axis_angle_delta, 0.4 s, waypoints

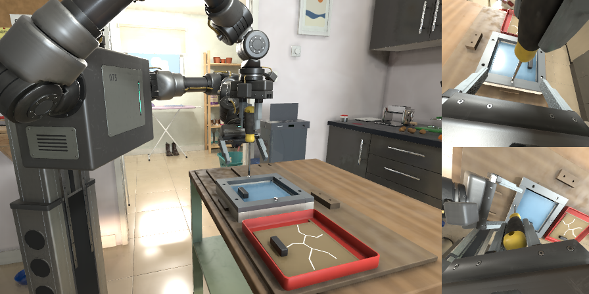R 467 56 1110, 0 0 -100, 87 -50 0, 32. L 459 74 1006, 32 -72 -62, -91 -40 0, 110. Base. Camera 474 -670 1216, -12 97 -23, 99 12 0

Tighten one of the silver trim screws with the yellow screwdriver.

right position: 0.2 0.0 0.1; rotation: 0.00 0.00 1.00 55.5; gripper: 0.0
left position: 0.0 0.0 0.0
base: 0.0 0.0 0.0
